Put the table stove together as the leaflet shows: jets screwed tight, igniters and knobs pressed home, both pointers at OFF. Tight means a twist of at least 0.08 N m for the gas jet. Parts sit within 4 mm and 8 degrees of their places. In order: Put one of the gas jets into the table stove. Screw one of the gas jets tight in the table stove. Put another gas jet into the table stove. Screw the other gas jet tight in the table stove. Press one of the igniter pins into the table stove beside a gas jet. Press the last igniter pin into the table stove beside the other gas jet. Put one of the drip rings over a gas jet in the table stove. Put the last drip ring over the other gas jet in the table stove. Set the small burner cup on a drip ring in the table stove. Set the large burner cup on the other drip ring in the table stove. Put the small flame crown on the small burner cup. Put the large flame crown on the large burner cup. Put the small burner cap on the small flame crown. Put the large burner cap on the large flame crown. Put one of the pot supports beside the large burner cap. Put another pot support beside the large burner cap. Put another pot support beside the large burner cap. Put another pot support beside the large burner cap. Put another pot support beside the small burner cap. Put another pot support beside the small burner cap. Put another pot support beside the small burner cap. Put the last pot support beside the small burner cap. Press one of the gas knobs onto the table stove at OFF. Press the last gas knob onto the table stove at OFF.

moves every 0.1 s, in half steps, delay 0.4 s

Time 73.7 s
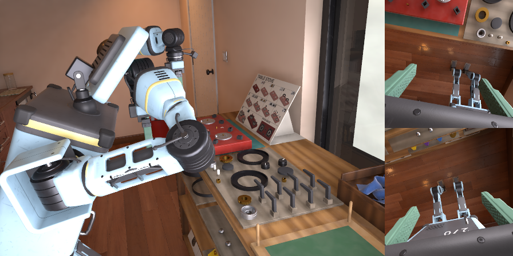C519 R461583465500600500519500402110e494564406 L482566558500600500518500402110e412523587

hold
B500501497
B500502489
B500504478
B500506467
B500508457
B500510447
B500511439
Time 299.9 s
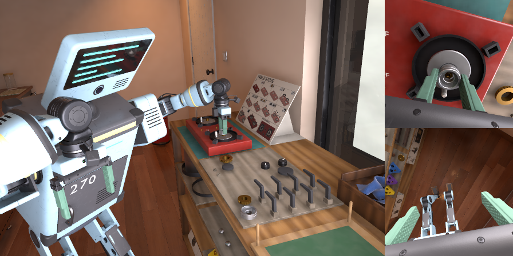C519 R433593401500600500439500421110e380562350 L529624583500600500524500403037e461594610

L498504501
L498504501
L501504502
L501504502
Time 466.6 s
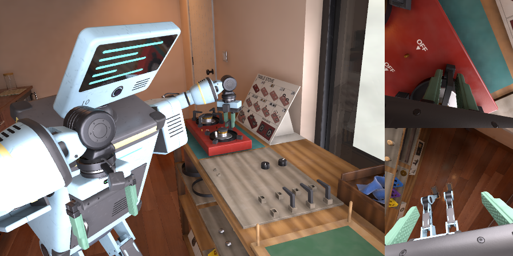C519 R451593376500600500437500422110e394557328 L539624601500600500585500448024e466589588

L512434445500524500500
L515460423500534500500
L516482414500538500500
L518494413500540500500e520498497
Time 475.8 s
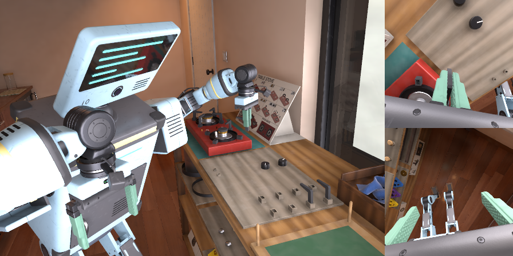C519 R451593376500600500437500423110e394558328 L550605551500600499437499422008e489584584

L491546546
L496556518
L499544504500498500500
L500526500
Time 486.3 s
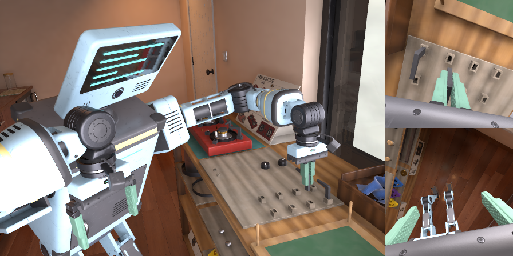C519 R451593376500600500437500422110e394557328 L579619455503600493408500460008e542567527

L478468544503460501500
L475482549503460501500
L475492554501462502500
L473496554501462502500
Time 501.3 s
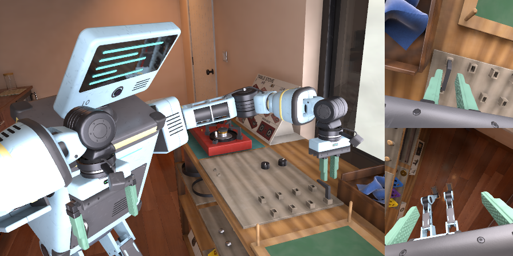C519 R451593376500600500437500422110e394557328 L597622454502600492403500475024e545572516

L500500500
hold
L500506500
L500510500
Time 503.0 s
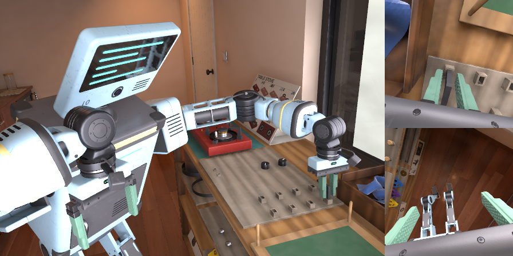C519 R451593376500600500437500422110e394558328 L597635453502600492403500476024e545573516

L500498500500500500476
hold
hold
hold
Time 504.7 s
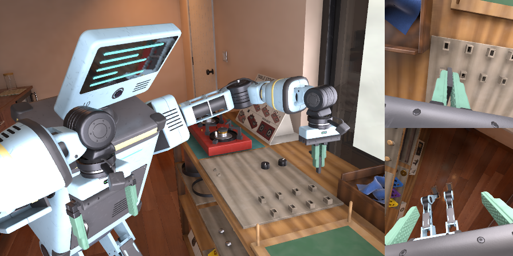C519 R451593376500600500437500422110e394558328 L589609465501600495401500485008e541563527

L442500580503516501500
L442502580503516501500
L442498580503516501500
L442498580501516502500
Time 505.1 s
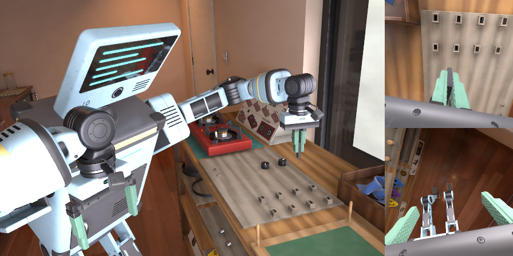C519 R451593376500600500437500422110e394557328 L578605481500600496400500497008e534567545

L442500580501516502500
L442500580503516501500
L444500575503514501500
Re498500501 L456500560501512502500e452528538
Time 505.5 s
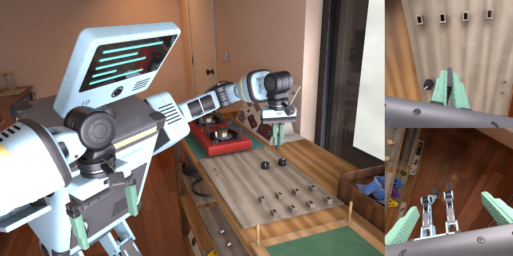C519 R451593376500600500437500422110e394557328 L565605498500600497400500509008e525575560

L467500546501510502500e459506534
Re498496501 L471498542503508501500e458494530
Re498498501 L474496539502508499500e457494528
L465502551500510500500e444500533
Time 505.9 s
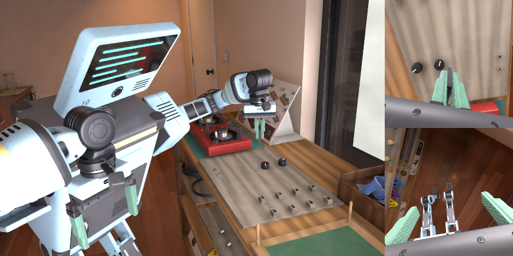C519 R451593376500600500437500422110e394557328 L554605513500600497402500519008e514585570

Re504506499 L453502570500514500500e421504541
L446502581500514500500e405502544
L447504583502516499500e405502536
L448500580502516499500e403500530
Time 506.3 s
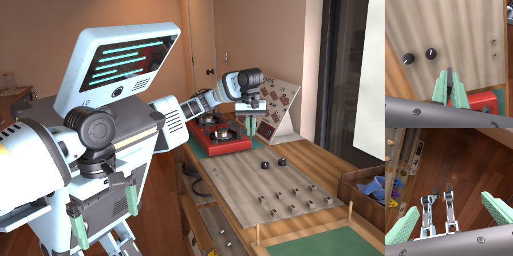C519 R451593376500600500437500422110e394557328 L548605523499600498403499526008e504585577

L443500580503516501500e402496522
L442498580502516499500e400498517
L442498580500516500500e400500510
L443504580500514500500e397494503
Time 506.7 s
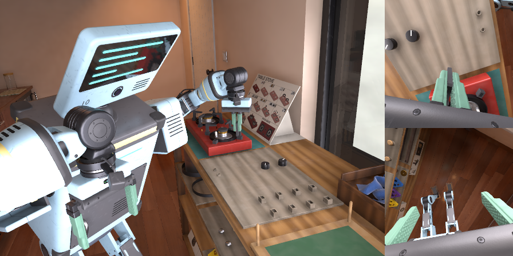C519 R451593376500600500437500423110e394558328 L536605540500600499407500537008e483585585

L443512578503514501500e401500497
L458526560502512499500
L480550533
L495552510
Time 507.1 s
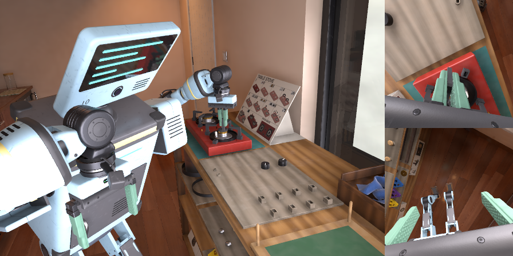C519 R451593376500600500437500422110e394557328 L525605555500600499411500546008e467585588

L501536502
L500518500
hold
hold
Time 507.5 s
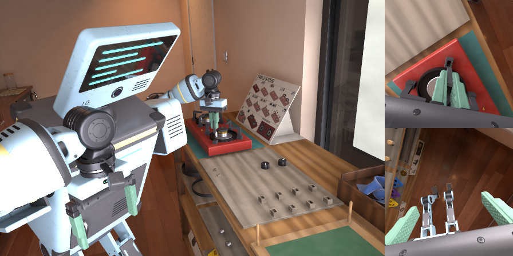C519 R451593376500600500437500422110e394558328 L518614566500600500415500552008e450589586

hold
L502500499
L502504499
L501508497
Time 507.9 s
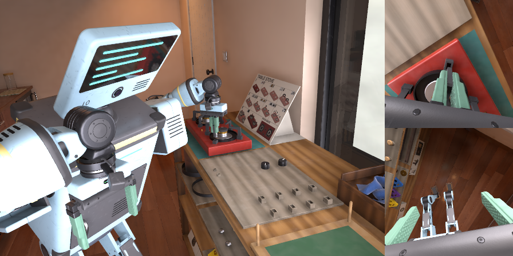C519 R451593376500600500437500422110e394558328 L518616566500600500414500552008e449590586

L501508497
L501506497
L501506497
L500506500
L500506500
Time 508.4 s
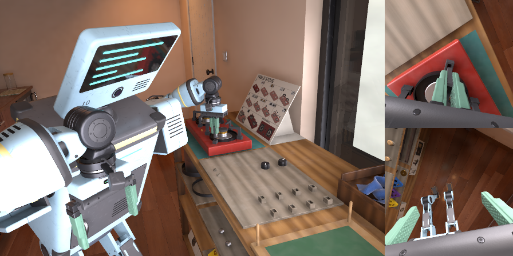C519 R451593376500600500437500422110e394558328 L518618566500600500415500552008e449590586

L500506500
L499508498
L499508498
L500508500
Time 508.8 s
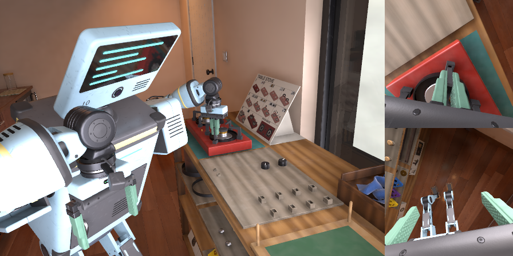C519 R451593376500600500437500422110e394558328 L518619565500600500414500552008e449591586

L503508501
L503508501
L502508499
L502508499
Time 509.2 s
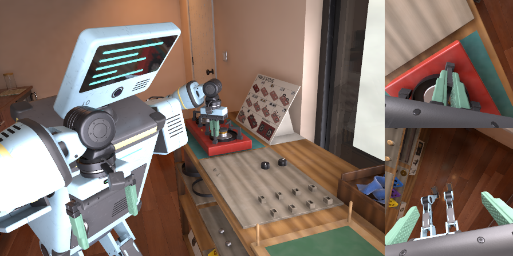C519 R451593376500600500437500422110e394558328 L518621565500600500414500552008e448591586

L502506499
L502508499
L502508499
L502508499
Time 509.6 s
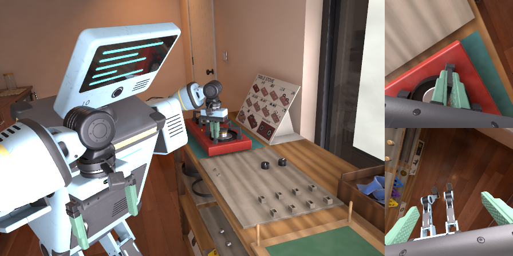C519 R451593376500600500437500422110e394558328 L518622565499600500415500552008e448592586

L502508499
L500500500500500500500
L502500499
hold
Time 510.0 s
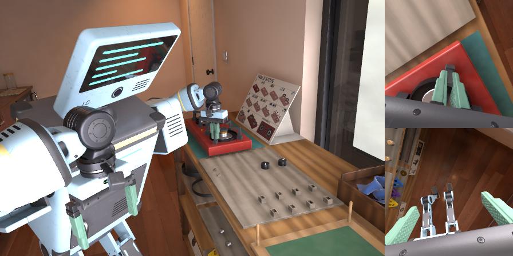C519 R451593376500600500437500422110e394558328 L518624565500600500415500552008e447592586

hold
hold
hold
L502500499500500500516
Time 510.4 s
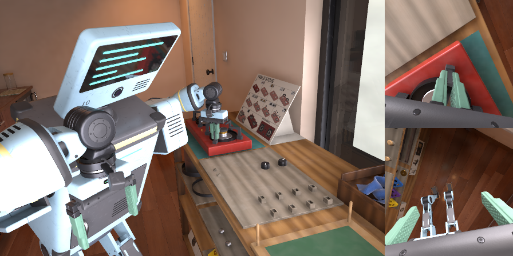C519 R451593376500600500437500422110e394558328 L518624565499600500415499552008e448592586

hold
hold
hold
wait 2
L500482500
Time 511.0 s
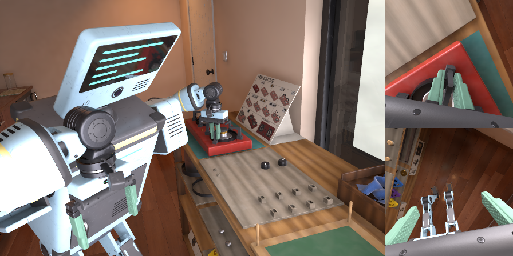C519 R451593376500600500437500423110e394558328 L519624565499600500415499552024e448592586

L502460499
L508438493500498500500
L520428484500496500500
L543446466500490500500
L562474448500484500504
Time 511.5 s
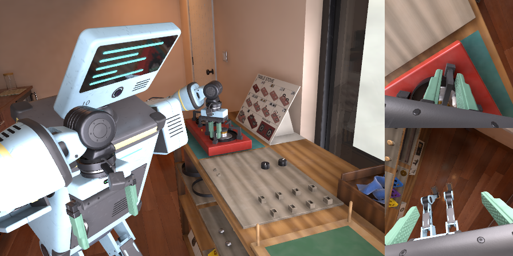C519 R451593376500600500437500422110e394558328 L519620565500600500415499552024e449591586

L575496442500480500500
L577508443500480500504
L579516447498482501500
L580520446500482500504e596510483
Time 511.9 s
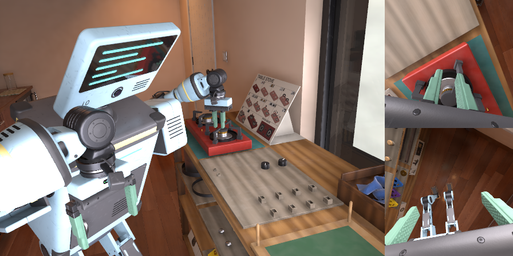C519 R451593376500600500437500422110e394558328 L527609559500600500411500546028e462585588

L580520446499482498500e598522476
L580516446499482498504
L581516448500480500500e586502467
L581520448502480499504
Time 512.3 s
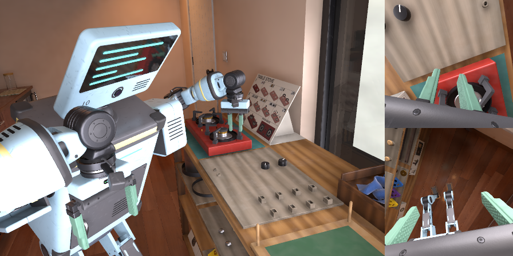C519 R451593376500600500437500422110e394557328 L544612547499600500405499532036e483583585

L580520446499482498500e579500459
L580520446499482498504
L579520448499482498500
L574520450499484498500
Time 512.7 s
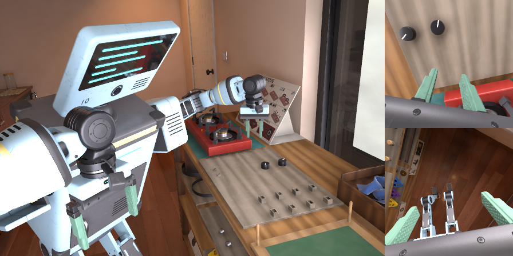C519 R451593376500600500437500422110e394557328 L561615535499600500402499518044e502584578

L552538467500488500500
L527552482500492500500
L511546496
L503530501499500498500
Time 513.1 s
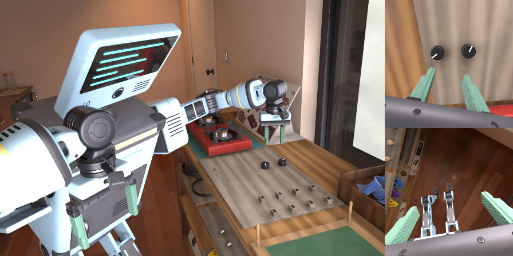C519 R451593376500600500437500423110e394558328 L578620524499600500400499506048e517582568

L498516501
hold
hold
hold
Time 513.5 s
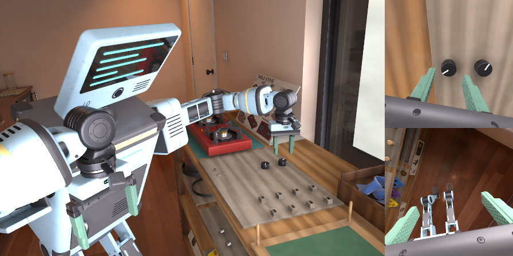C519 R451593376500600500437500422110e394558328 L582629521499600500400499502048e519582566

L501504502
L501508502
L501516502
L499522503
L499526503
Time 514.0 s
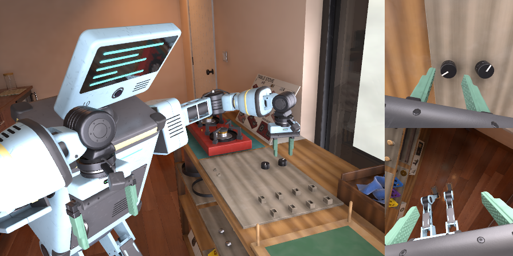C519 R451593376500600500437500422110e394558328 L582630521500600500400500502048e519583566

L501526502
L503522501
L502518499
L500514500
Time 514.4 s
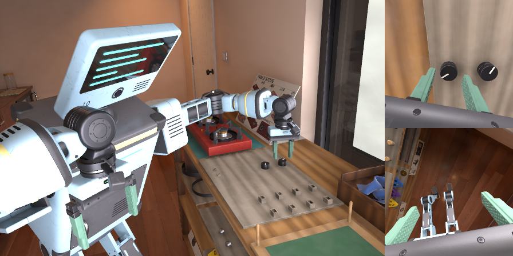C519 R451593376500600500437500422110e394558328 L581634522499600500400499502048e519583567

L498508501
L500504500
hold
L500500500
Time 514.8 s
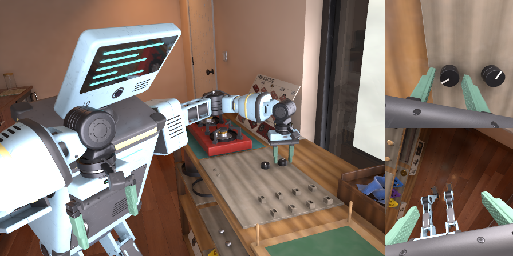C519 R451593376500600500437500422110e394558328 L582638522499600500400499502048e519583567

hold
L500500500500500500460
L500500500500500500460
L500500500500500500460
L500500500500500500490
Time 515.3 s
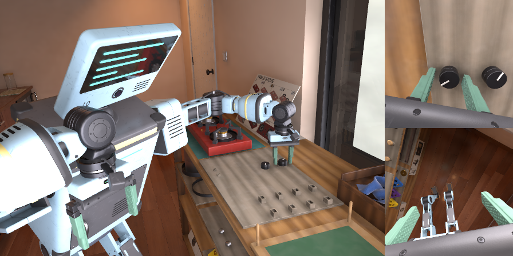C519 R451593376500600500437500422110e394558328 L582639522500600500400500502048e519583567

L500500500500500500490
L500500500500500500490
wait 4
L500480500
L498458501
L490434508500502500500
L480418516500504500500
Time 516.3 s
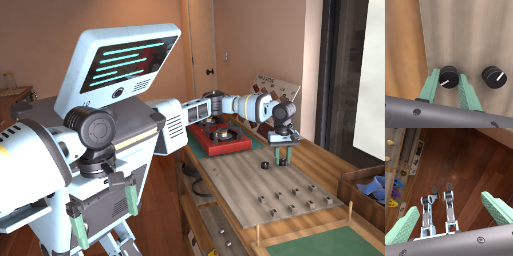C519 R451593376500600500437500422110e394558328 L582639522499600500400500502033e519583567

L470416528500506500500
L461422539500508500500
L455426548501508502500
L452432551501510502500
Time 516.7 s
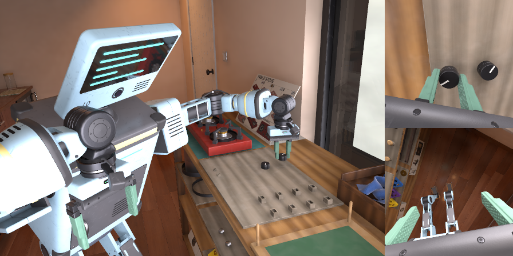C519 R451593376500600500437500422110e394558328 L580628523500600499400500503033e517583568

L450454556501510502500e461508527
Re496494501 L449476561501510502500e446498534
L444492564500510500500e432494537
L438500569502512499500e424500538
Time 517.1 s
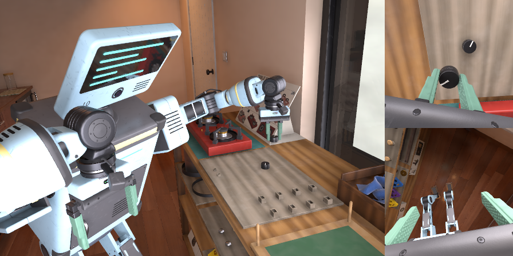C519 R451593376500600500437500422110e394558328 L572611532500600499400500509033e511585573

L434498572500512500500e417502536
Re504504499 L434500572501514502500e415500530
L437500573501514502500e418498525
L439498573500512500500e416500519
